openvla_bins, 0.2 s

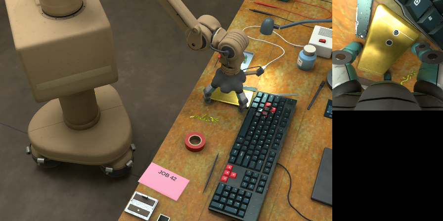R 200 -48 1443, 2 66 75, -35 71 -61, 109, tips 0 -67 119, 55 32 120, -55 32 120. Camera 1080, -2 -66 -75

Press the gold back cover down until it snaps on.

128 127 126 128 128 128 207 128 128 128 128 128 128 128 128 128
